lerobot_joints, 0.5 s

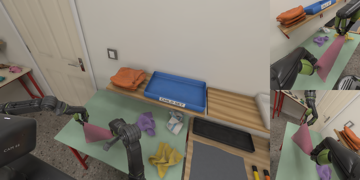R joints 28 8 -11 135 -130 112 172, 369 -64 271, 9 15 -99, 51 84 17, 0, tips 15 37 125, 23 49 125, 4 52 126, -13 47 121, -28 49 109. L joints 64 69 -65 134 75 -56 45, 371 142 254, -16 -31 -94, -90 44 0, 0, tips 15 -37 125, 22 -53 126, 4 -49 127, -12 -47 122, -28 -49 110. Torso joints 450. Base. Camera 65 -306 923, 69 28 -67, 38 -92 0
{"right_j1.pos": 28.2, "right_j2.pos": 8.1, "right_j3.pos": -11.1, "right_j4.pos": 134.9, "right_j5.pos": -129.5, "right_j6.pos": 112.1, "right_j7.pos": 172.1, "right_grip.pos": 0, "right_thumb_x.pos": 15.4, "right_thumb_y.pos": 37.0, "right_thumb_z.pos": 125.1, "right_index_x.pos": 22.9, "right_index_y.pos": 49.2, "right_index_z.pos": 125.3, "right_middle_x.pos": 3.9, "right_middle_y.pos": 51.7, "right_middle_z.pos": 126.2, "right_ring_x.pos": -12.5, "right_ring_y.pos": 47.0, "right_ring_z.pos": 121.2, "right_little_x.pos": -28.0, "right_little_y.pos": 49.2, "right_little_z.pos": 109.1, "left_j1.pos": 64.3, "left_j2.pos": 69.3, "left_j3.pos": -64.8, "left_j4.pos": 134.2, "left_j5.pos": 75.2, "left_j6.pos": -56.3, "left_j7.pos": 45.4, "left_grip.pos": 0, "left_thumb_x.pos": 14.6, "left_thumb_y.pos": -36.5, "left_thumb_z.pos": 125.2, "left_index_x.pos": 21.8, "left_index_y.pos": -53.0, "left_index_z.pos": 126.4, "left_middle_x.pos": 4.5, "left_middle_y.pos": -49.5, "left_middle_z.pos": 126.7, "left_ring_x.pos": -12.4, "left_ring_y.pos": -47.1, "left_ring_z.pos": 121.8, "left_little_x.pos": -28.0, "left_little_y.pos": -49.1, "left_little_z.pos": 109.6, "t1.pos": 449.7, "forward.pos": 0.0, "left.pos": 0.0, "turn_left.pos": 0.0}

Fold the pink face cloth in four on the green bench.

{"right_j1.pos": 26.7, "right_j2.pos": 5.3, "right_j3.pos": -11.0, "right_j4.pos": 136.5, "right_j5.pos": -135.4, "right_j6.pos": 115.2, "right_j7.pos": 172.0, "right_grip.pos": 0, "right_thumb_x.pos": 17.2, "right_thumb_y.pos": 60.3, "right_thumb_z.pos": 115.5, "right_index_x.pos": 19.9, "right_index_y.pos": 37.0, "right_index_z.pos": 120.6, "right_middle_x.pos": 4.4, "right_middle_y.pos": 43.6, "right_middle_z.pos": 122.1, "right_ring_x.pos": -12.5, "right_ring_y.pos": 47.8, "right_ring_z.pos": 121.1, "right_little_x.pos": -27.8, "right_little_y.pos": 49.7, "right_little_z.pos": 109.0, "left_j1.pos": 66.5, "left_j2.pos": 68.6, "left_j3.pos": -64.2, "left_j4.pos": 135.7, "left_j5.pos": 73.5, "left_j6.pos": -60.3, "left_j7.pos": 48.4, "left_grip.pos": 0, "left_thumb_x.pos": 17.6, "left_thumb_y.pos": -61.2, "left_thumb_z.pos": 115.7, "left_index_x.pos": 19.7, "left_index_y.pos": -37.7, "left_index_z.pos": 120.1, "left_middle_x.pos": 4.9, "left_middle_y.pos": -40.5, "left_middle_z.pos": 121.8, "left_ring_x.pos": -12.4, "left_ring_y.pos": -47.0, "left_ring_z.pos": 121.8, "left_little_x.pos": -27.9, "left_little_y.pos": -49.1, "left_little_z.pos": 109.6, "t1.pos": 449.7, "forward.pos": -0.2, "left.pos": 0.0, "turn_left.pos": 0.0}
